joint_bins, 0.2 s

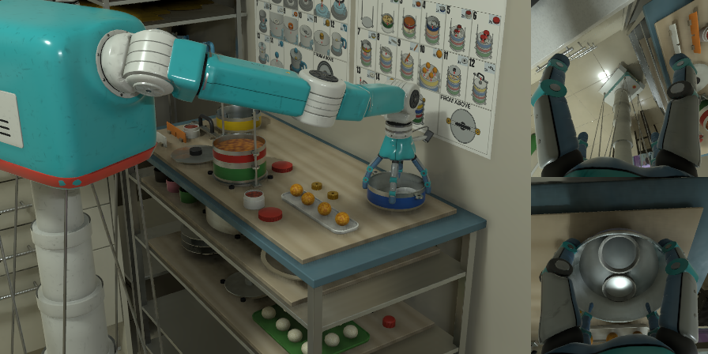R joints 54 53 -52 44 -103 79 -22, 544 -515 47, -1 -1 -100, -94 -35 1, 126, tips 0 -71 122, 70 0 123, 0 68 123, -68 0 123. L joints 82 88 -72 129 -77 85 55, 347 321 266, 0 1 -100, 100 -8 0, 126, tips 0 83 117, 83 0 117, 0 -82 117, -83 0 117. Torso joints 510. Base. Camera -895 -1224 750, 74 55 -39, 59 -80 -2

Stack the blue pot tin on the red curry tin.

130 135 129 139 130 135 133 225 128 128 128 128 128 128 128 128 128 128 128 128 128 128 128 128 128 128 128 255 128 128 128 128 128 128 128 128 128 128 128 128 128 128 128 128
